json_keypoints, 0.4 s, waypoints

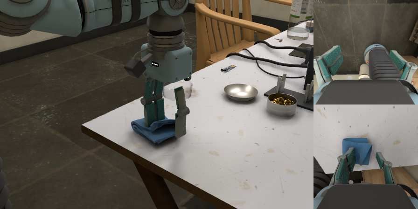R 377 -450 38, 0 -4 -100, -10 -99 4, 58. L 552 212 261, 0 0 -100, 0 -100 0, 120. Camera -106 -857 395, 66 59 -45, 67 -74 0
{"right": {"points": [377.7, -445.4, 158.0, 381.1, -411.7, 36.5, 373.6, -489.0, 39.7]}, "left": {"points": [552.0, 212.2, 380.7, 551.9, 142.3, 260.7, 552.0, 282.3, 260.7]}}

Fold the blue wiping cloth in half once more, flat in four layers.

{"right": {"points": [377.1, -441.7, 189.4, 380.8, -404.7, 67.8, 372.7, -488.7, 71.3]}, "left": {"points": [552.0, 211.9, 380.8, 551.9, 142.0, 260.8, 552.0, 282.0, 260.8]}}
